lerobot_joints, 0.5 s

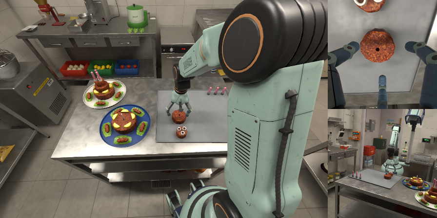R joints 5 17 111 1 43 -44, 429 -35 940, 0 0 -100, 79 61 1, 95, tips 0 -56 147, 48 28 147, -48 28 147. Torso joints 255. Base. Head -20 52. Camera 44 184 1497, 59 -21 -78, -34 -94 0
{"j1.pos": 4.7, "j2.pos": 17.1, "j3.pos": 111.3, "j4.pos": 1.4, "j5.pos": 42.6, "j6.pos": -43.5, "grip.pos": 67, "thumb_x.pos": 0.0, "thumb_y.pos": -55.8, "thumb_z.pos": 146.6, "index_x.pos": 48.3, "index_y.pos": 27.6, "index_z.pos": 146.8, "middle_x.pos": -47.9, "middle_y.pos": 28.0, "middle_z.pos": 146.7, "t1.pos": 255.0, "forward.pos": 0.0, "left.pos": 0.0, "turn_left.pos": 0.0, "pan.pos": -19.6, "tilt.pos": 51.5}

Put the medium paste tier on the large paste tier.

{"j1.pos": 5.5, "j2.pos": 17.2, "j3.pos": 113.2, "j4.pos": 1.1, "j5.pos": 40.7, "j6.pos": -44.0, "grip.pos": 67, "thumb_x.pos": 0.0, "thumb_y.pos": -56.0, "thumb_z.pos": 146.6, "index_x.pos": 48.6, "index_y.pos": 27.7, "index_z.pos": 146.8, "middle_x.pos": -48.2, "middle_y.pos": 28.3, "middle_z.pos": 146.7, "t1.pos": 255.0, "forward.pos": 0.0, "left.pos": 0.2, "turn_left.pos": 0.0, "pan.pos": -19.6, "tilt.pos": 51.5}
